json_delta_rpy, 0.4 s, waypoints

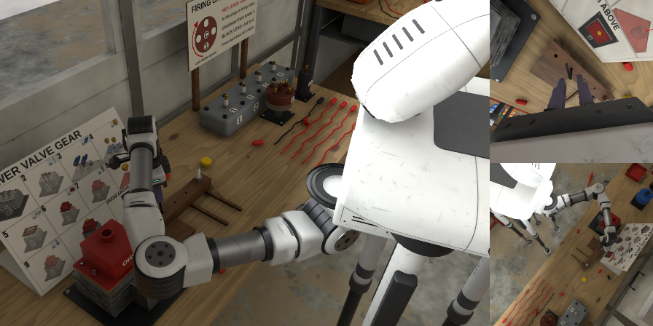R 692 -93 114, -5 -10 -99, 65 -76 4, 22. Base. Camera 256 667 957, 20 -74 -64, -95 -30 5

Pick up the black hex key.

{"arm": {"position": {"x": -3.1, "y": -3.2, "z": -38.7}, "rotation": {"roll": -0.6, "pitch": -0.6, "yaw": -0.5}}, "base": {"forward": -0.1, "left": -0.1, "turn_left": 0.0}}
